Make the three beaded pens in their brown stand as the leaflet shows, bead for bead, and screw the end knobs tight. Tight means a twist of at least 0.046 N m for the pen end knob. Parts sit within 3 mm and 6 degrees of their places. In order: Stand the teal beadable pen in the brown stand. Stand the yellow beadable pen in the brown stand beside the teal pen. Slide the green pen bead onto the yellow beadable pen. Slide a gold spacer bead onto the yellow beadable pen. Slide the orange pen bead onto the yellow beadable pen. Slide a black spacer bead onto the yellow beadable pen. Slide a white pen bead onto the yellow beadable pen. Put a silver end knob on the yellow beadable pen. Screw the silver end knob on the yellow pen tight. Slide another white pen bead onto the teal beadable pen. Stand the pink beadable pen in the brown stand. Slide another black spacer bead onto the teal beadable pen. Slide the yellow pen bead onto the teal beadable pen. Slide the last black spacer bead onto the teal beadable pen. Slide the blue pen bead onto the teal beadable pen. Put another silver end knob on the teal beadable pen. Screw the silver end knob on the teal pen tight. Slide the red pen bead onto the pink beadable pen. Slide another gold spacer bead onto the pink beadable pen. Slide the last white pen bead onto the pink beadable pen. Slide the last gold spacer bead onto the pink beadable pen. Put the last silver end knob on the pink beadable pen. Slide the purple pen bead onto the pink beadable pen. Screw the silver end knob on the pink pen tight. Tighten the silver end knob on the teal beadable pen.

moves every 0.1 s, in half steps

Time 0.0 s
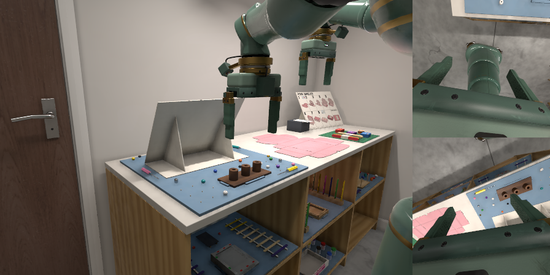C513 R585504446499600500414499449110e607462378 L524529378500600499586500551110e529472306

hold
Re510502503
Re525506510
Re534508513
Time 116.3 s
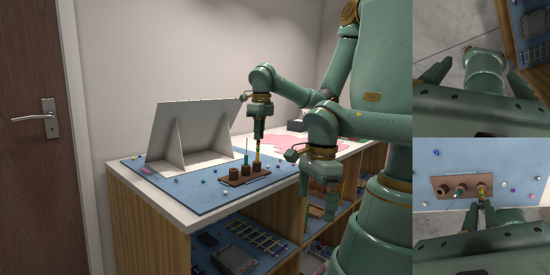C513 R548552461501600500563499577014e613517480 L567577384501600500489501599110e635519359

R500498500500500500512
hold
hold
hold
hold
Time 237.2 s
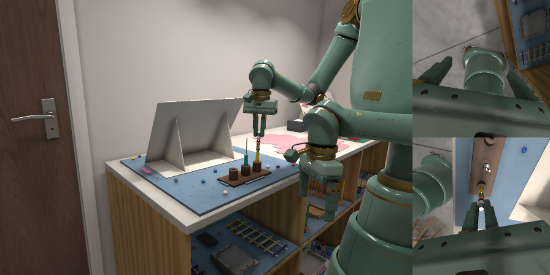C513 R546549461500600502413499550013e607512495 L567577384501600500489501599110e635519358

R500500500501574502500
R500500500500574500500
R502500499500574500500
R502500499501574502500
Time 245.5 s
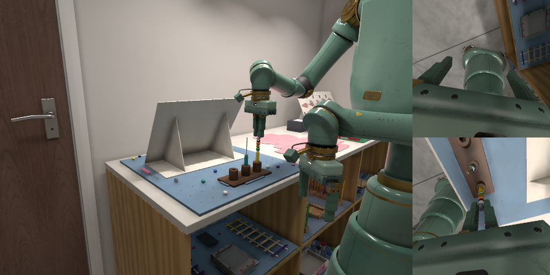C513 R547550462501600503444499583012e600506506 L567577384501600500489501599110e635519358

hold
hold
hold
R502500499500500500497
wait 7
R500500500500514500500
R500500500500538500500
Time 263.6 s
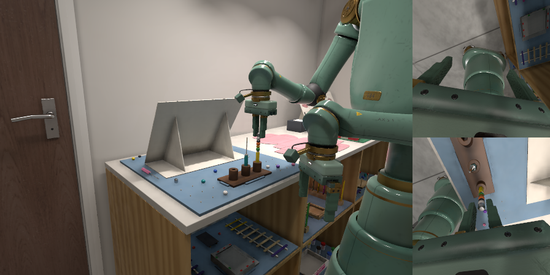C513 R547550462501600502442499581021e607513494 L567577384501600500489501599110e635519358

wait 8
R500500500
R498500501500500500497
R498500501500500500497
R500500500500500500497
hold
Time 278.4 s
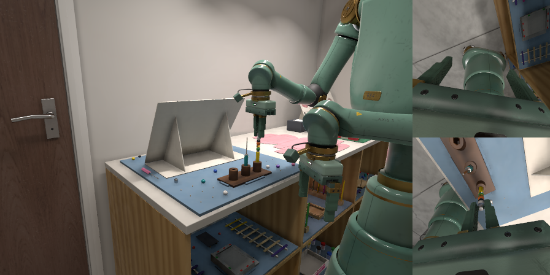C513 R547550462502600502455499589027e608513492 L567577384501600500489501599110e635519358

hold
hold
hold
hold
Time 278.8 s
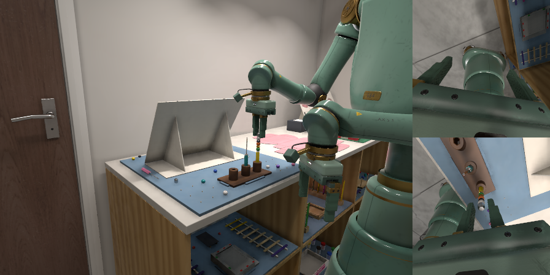C513 R547549462502600502455499589026e607513492 L567577384501600500489501599110e635519358

hold
R500498500
R500492500
R500484500
R501478502500502500500
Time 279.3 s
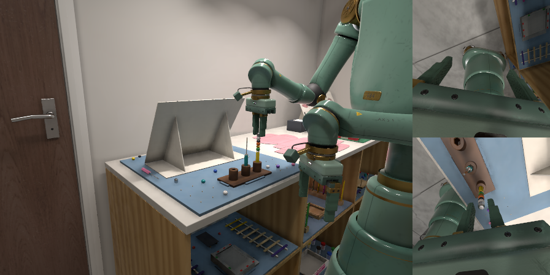C513 R547548462502600503455499589026e607512493 L567577384501600500489501599110e635519358

R503478503500506500500
R503478508500510500500
R503484516500516500500
R505492521498524501500
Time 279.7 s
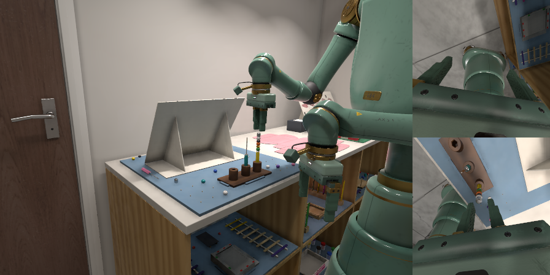C513 R547544463502600502460498592026e605511497 L567577384501600500489500599110e635519358

R511498526498532501500
R512500528501536502500
R513504529501538502500
R512504528500536500500
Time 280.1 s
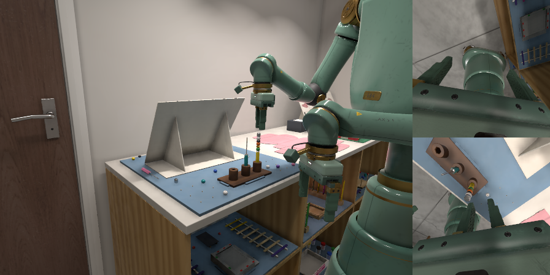C513 R550544469501600501487499599026e610513498 L567577384501600500489500599110e635519358

R511506526500536500500
R509510525500536500500
R508512516500536500500
R507514513501538502500
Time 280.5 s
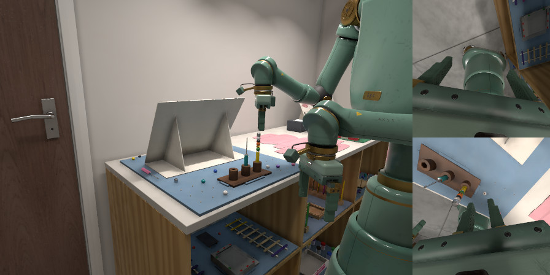C513 R552545474501600500511500599026e615515495 L567577384501600500489501599110e635519358

R505516509501536502500
R505518507502536499500
R504518505502536499500
R506518504500538500500
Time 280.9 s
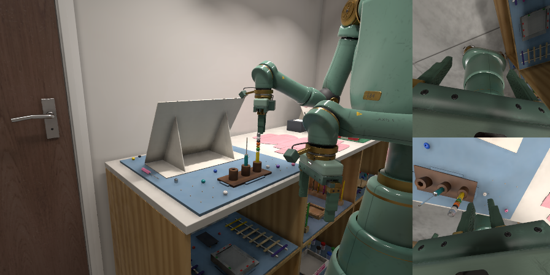C513 R554550476501600500541499591026e619517488 L567577384501600500489501599110e635519358

R506518504500536500500
R504516505502536499500
R504516505502536499500
R505516507500536500500e511502466
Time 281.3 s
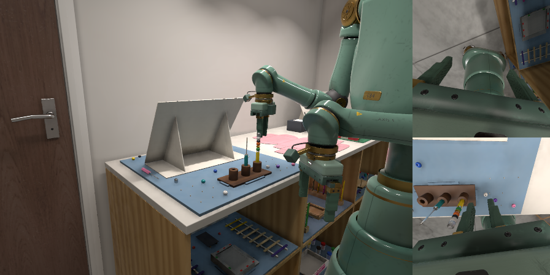C513 R555553476501600500564499577026e622519479 L567577384501600500489501599110e635519358

R505518507501536502500
R504518505501538502500
R506516504502536499500
R506516504502536499500e507500485
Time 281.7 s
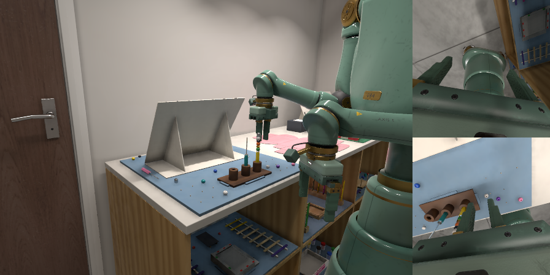C513 R556557477501600500583499556026e624518471 L567577384501600500489501599110e635519358

R506516504500536500500e508502499
R506518504500538500500e509502501
R504518505500536500500e508500499
R504516505500536500500e506500500
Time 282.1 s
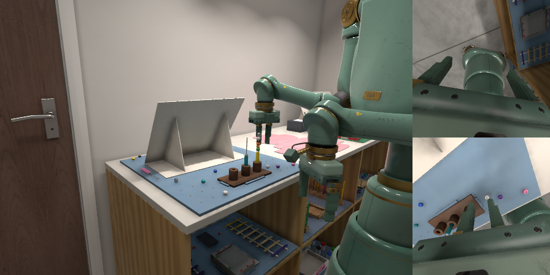C513 R557561478501600500595499531026e626519471 L567577384501600500489500599110e635519358

R506516504500536500500e509502501
R506518506500538500500e510502503
R505518507501536502500e508500504
R505518507500536500500e507500502
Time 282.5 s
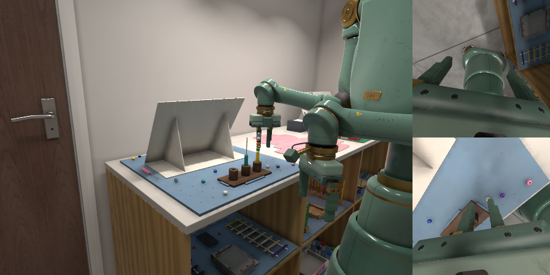C513 R558565478501600499600499504026e628519471 L567577384501600500489500599110e635519358

R506516504500536500500e506502504
R506516500499534498500e506502504
R507518495499528498500e506500504
R507518489497526499500e506500506
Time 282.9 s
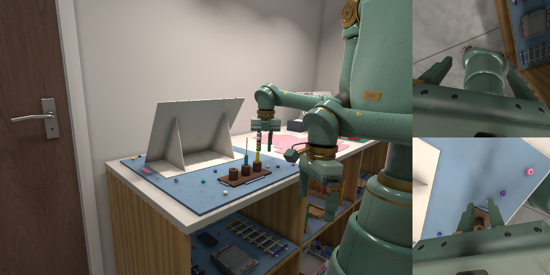C513 R559569478502600499598498479026e629519472 L567577384501600500489500599110e635519358

R508518487497524497500e504500505
R509520484496522495500
R509520482496520495500e502500495
R508520480496520495500e503502503
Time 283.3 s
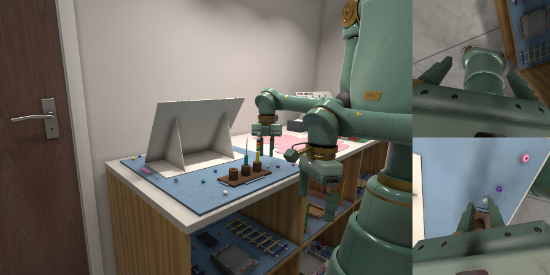C513 R561573474504600496593494463026e629519471 L567577384501600500489501599110e635519358

R509518484497518497500e503500503
R508518487497514497500
R505516490497510499500e502500499
R502516495497506499500
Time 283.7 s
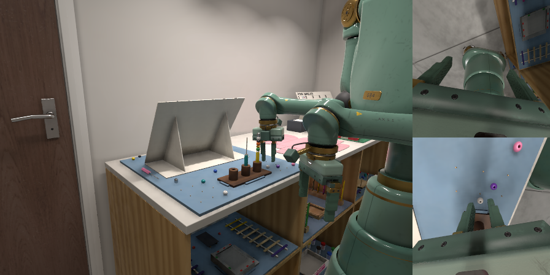C513 R562577471506600493588491453026e630519471 L567577384501600500489501599110e635519358

R502516499500504500500
R500516500e500500500
R502516499500500500500
R500514500e499500509
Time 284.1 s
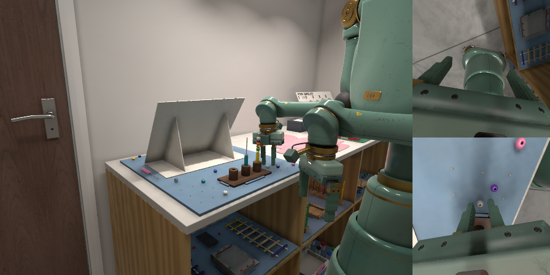C513 R562581471506600493587491451026e630519471 L567577383501600500489500599110e635519358

R500510500
R500506500
hold
R500500500
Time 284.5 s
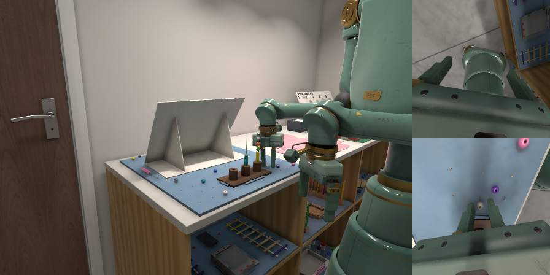C513 R562583471506600493587491452026e630519472 L567577384501600500489500599110e635519358

hold
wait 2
R500500500500500500497
R498502501
R496504501500500500497
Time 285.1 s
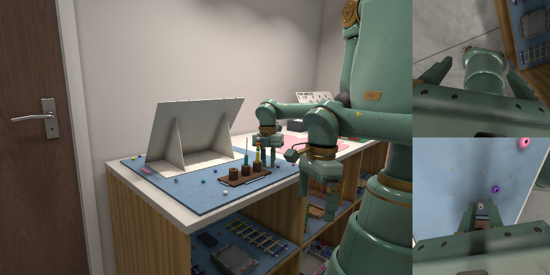C513 R562583471506600493587491452023e629519472 L567577384501600500489501599110e635519358

hold
hold
R499500498500500500497
R500500500500500500497
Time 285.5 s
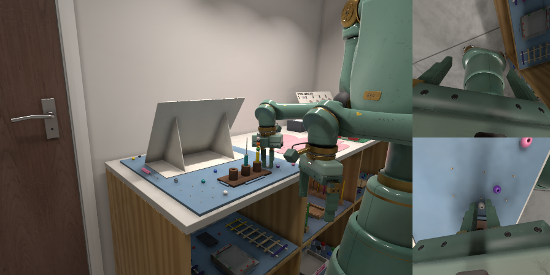C513 R561584471506600493587491452017e629519472 L567577384501600500489501599110e635519358

R500500500500500500497
hold
R500500500500500500497
hold
R500498500500500500497
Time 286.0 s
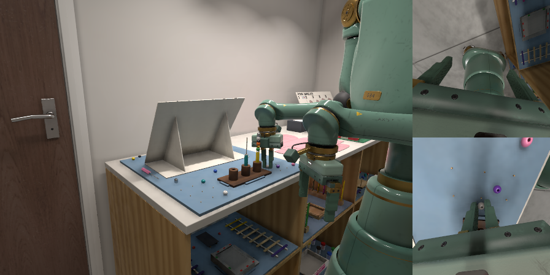C513 R561583471506600493587491452013e629519472 L567577384501600500489501599110e635519358

R500498500500500500497
R500500500500500500497
R500500500500500500497
R500500500500500500497
R500500500500500500497
R502498499500500500497
R502498499500500500497
R500500500500500500497
R500500500500500500497
R500498500500500500497
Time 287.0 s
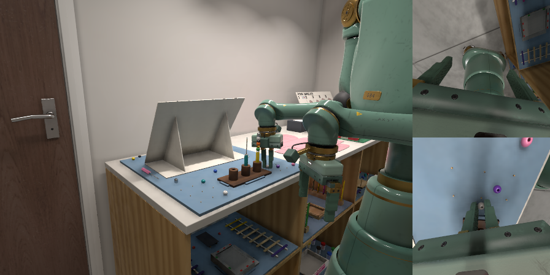C513 R561584471507600493587491452013e629519472 L567577384501600500489501599110e635519358

R500496500500500500497
R500492500500500500497
R501484502501498502497
R501478504500496500497
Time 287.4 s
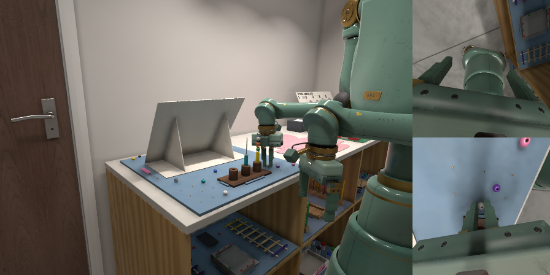C513 R561582471506600493587491452013e629519472 L567577384501600500489501599110e635519358

R500470506500494500497
R496462508500490500500
R496458512500486500497e493500541
R494456513500484500497
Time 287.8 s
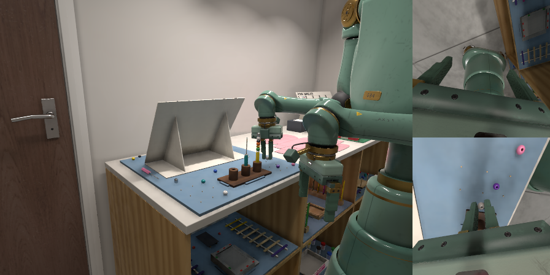C513 R561575473506600493590492457013e629519478 L567577384501600500489500599110e635519358

R491450512499482498497
R484442510499480498497
R476430504500478500500
R471422497498478501500e446480570
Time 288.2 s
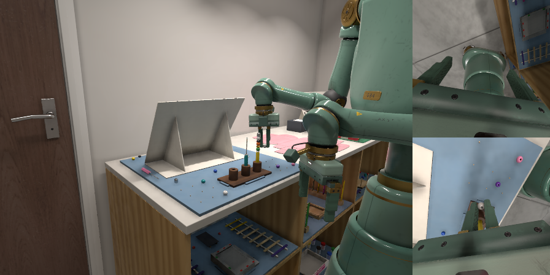C513 R558562475507600495596492472013e623518489 L567577384501600500489500599110e635519358

R466420489497478499497
R465426480499476498500
R465442468501472497500
R468460456501470497497
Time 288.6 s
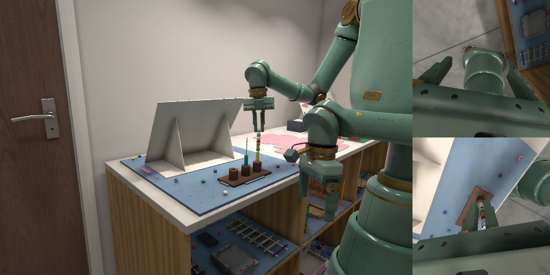C513 R551546471509600497599491490013e609512500 L567577384501600500489501599110e635519358

R469476447501470497497
R472488444501470497497
R472496444501474497497
R471500447502480499497
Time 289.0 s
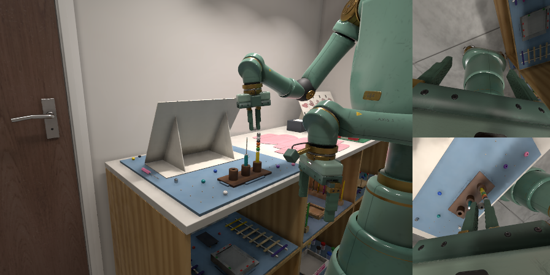C513 R544543460512599501599488512013e597507495 L567577384501600500489501599110e635519358

R471500455500486500500
R475500464501492502500
R478500474501496502497
R483500481
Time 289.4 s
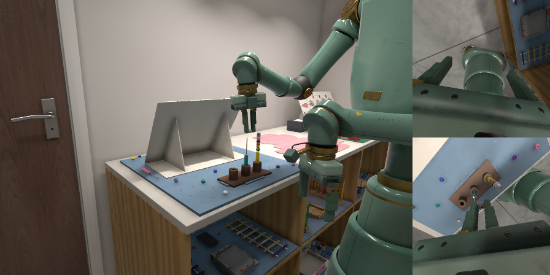C513 R539544452512599502597488519013e591506487 L567577384501600500489501599110e635519358

R488500489
R494502494498500501497
R497502499498500501497
R500500500500500500497
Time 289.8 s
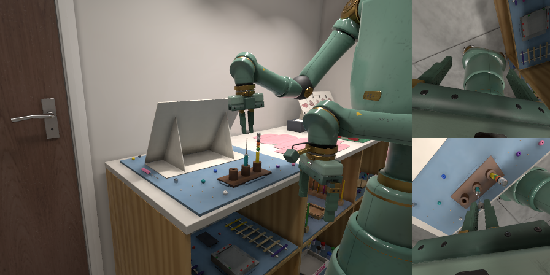C513 R537544451511599502597489519013e591506485 L567577384501600500489501599110e635519358

R502500499500500500497
hold
R500498500500502500497
R500498500500502500497
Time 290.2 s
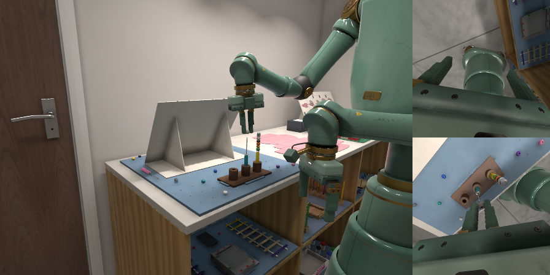C513 R537544451511599502598489518013e590506485 L567577384501600500489501599110e635519358

R500500500500500500500
R502500499500498500497
R502498499500500500497
R501498502500500500497
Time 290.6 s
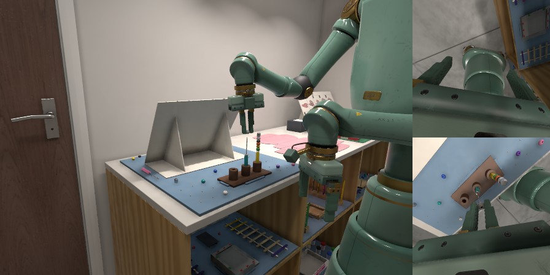C513 R537544451511599502598489519013e591506485 L567577384501600500489501599110e635519358

R500500500
R499502498500500500497
R501504496500500500497
R501504496500500500497
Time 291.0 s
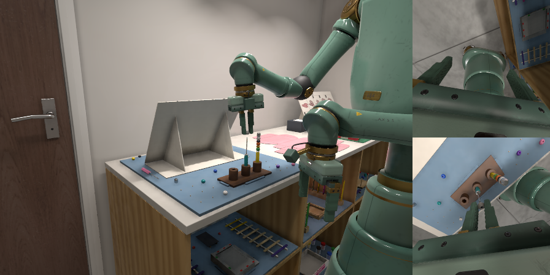C513 R537545450511599502598488519013e591506484 L567577384501600500489501599110e635519358

R499504498500500500497
R500504500500500500497
R500506500500500500497
R500506500501500502497e501500502
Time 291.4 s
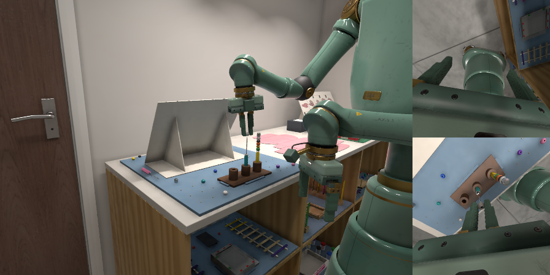C513 R537546450512599502598488519013e591506483 L567577384501600500489501599110e635519358

R500506500501500502497
R500506500500500500497
R500506500499500498497
R500506500500500500500
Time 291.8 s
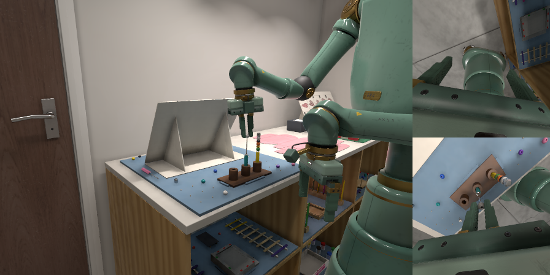C513 R536547450512599502598488519013e591506483 L567577384501600500489501599110e635519358

R500506500
R500506500500500500497
R500508500500500500497
R501510497
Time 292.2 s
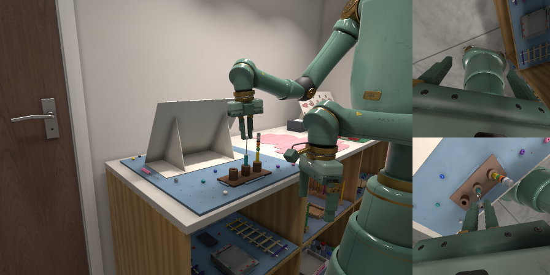C513 R536549450512599502598488519013e592507482 L567577384501600500489501599110e635519358

R502510499500500500497
R503510501500500500497
R501510502501500502497
R500510500501500502497
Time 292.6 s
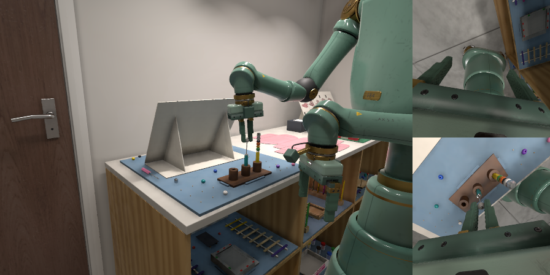C513 R537552450511599502598489519013e593508481 L567577384501600500489501599110e635519358

R500510500500500500497
R500510500500500500497
R500508500500500500497
R500508500500500500497
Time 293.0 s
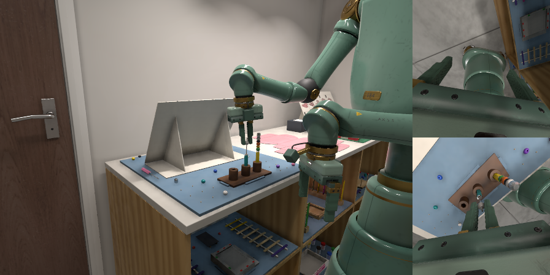C513 R536554450511599502598489519013e594508479 L567577384501600500489501599110e635519358

R500510500
R500510500500500500497
R500510500500500500497
R502510499500500500497
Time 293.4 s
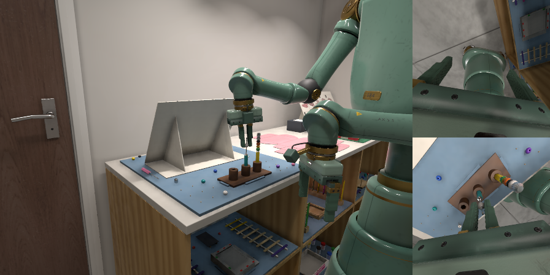C513 R536556450511599502598488519013e595509478 L567577384501600500489501599110e635519358

R502512499500500500497
R502510499501500502497
R500508500501500502497
R500504500500500500497
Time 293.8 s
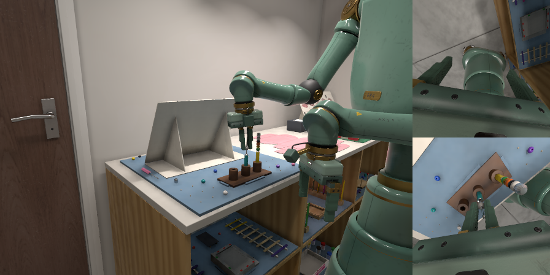C513 R537558450511599502598489519013e596509476 L567577384501600500489501599110e635519358

R500502500500500500497
hold
R500500500500500500497
R500498500500500500497
R500498500500500500512
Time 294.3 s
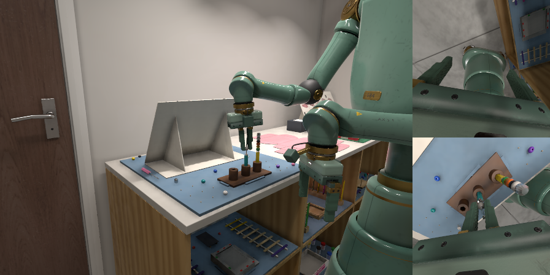C513 R536559450511599502598489519013e596509476 L567577384501600500489501599110e635519358

hold
hold
hold
hold
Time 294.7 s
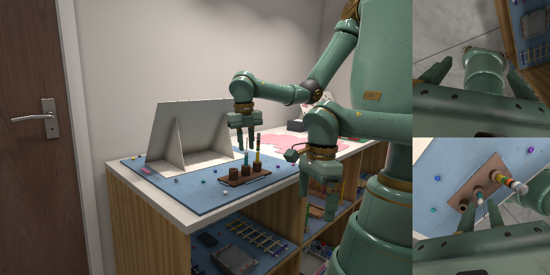C513 R536558450511599502598489519025e596509476 L567577384501600500489501599110e635519358

hold
R502496499 L500494500
R502490499 L502486499500500500480
R500482500 L502474499
R500474500 L500464500500500500460
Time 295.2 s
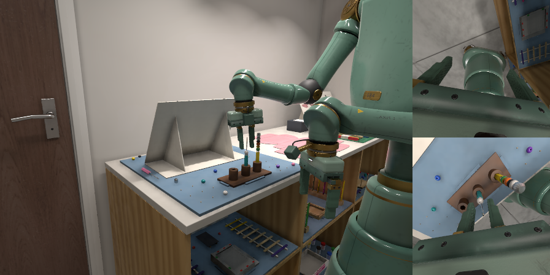C513 R536557450511599502598489519025e595509477 L568574383501600500489500599110e635519359

R501468502 L498456501500500500460
R501466502 L501452502500500500460
R502464499 L500450500500500500462e496500514
R506462498499500503500 L499450498499500498460e491498503
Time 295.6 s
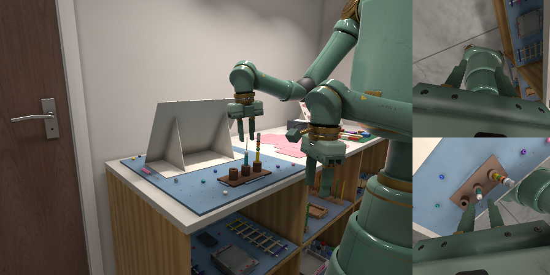C513 R537549450511599502598489519025e593507481 L567564384500600500489500599048e636519363

R512464498498500505500 L497454499499500498480e487498500
R518466498498500507500 L498460501e490498501
R521468499499500509500 L500470500e492500501
R521472499497500510500 L503482501
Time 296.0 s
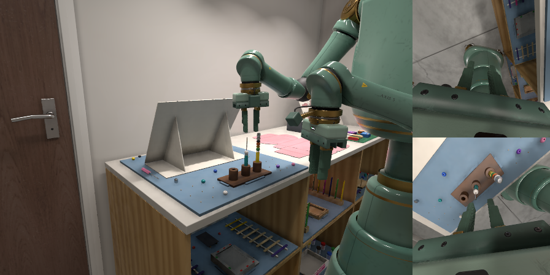C513 R540542449505600501598495519025e594507486 L567555383501600500489500599028e634518363

R515480501498500507500
R511488500499500504500 L500498500
R506494500 Le497500492
hold
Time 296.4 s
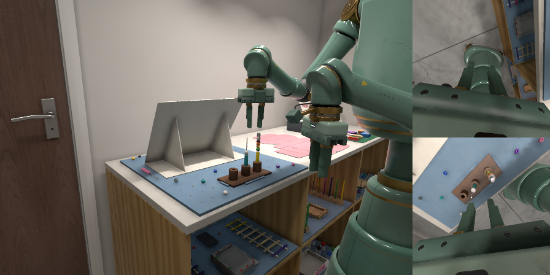C513 R542539450501600500598499519025e596508489 L567555383501600500489500599028e633518363

hold
hold
R500498500 L503498501
R500490500e504494492 L503490501e503492501
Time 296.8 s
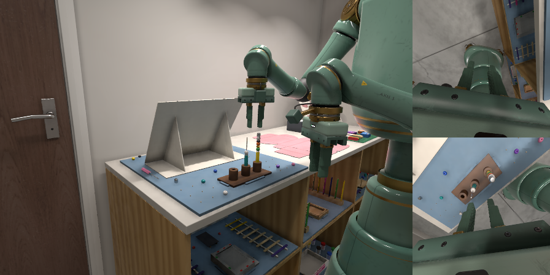C513 R542539449501600500598499519025e595508489 L567555383501600500489500599028e633518363

R500476500e512484479 L503476501e502476499
R500460500e515472471 L500460500e502462499
R500448500e510462475 L502448499e502456506
R500444500e501456491 L500444500e501454510
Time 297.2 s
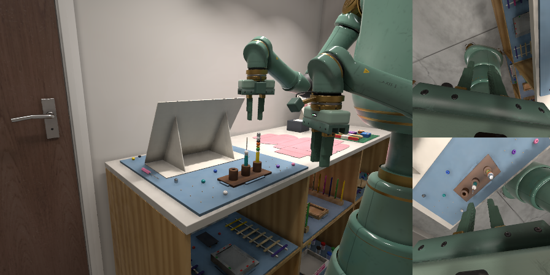C513 R542531450501600500598499519025e597502485 L567547383501600500489500599028e634511364

R500452500e502456495 L500452500e501456504
R501458502e503458497 L500456500498500501500e502456499
R502460499e504460494 L502458499e501458497
R502458499e503458497 L502458499e502458499
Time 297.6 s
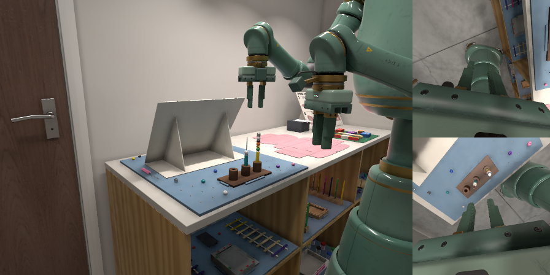C513 R542521449501600500598499519025e598493484 L567536384501600499489501599028e634502365

R502460499e504460494 L500460500e501458497
R500464500e512466479 L500466500e499458492
R500476500e517474471 L500478500e499466485
hold
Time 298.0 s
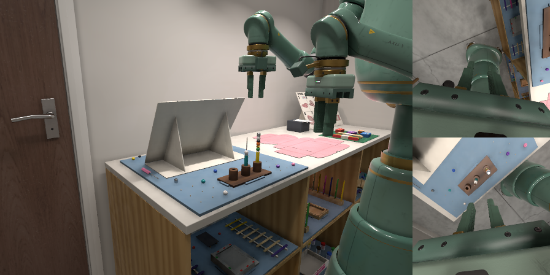C513 R542514450501600500598499519025e600485480 L567530384501600499489501599028e634493363

hold
hold
hold
hold
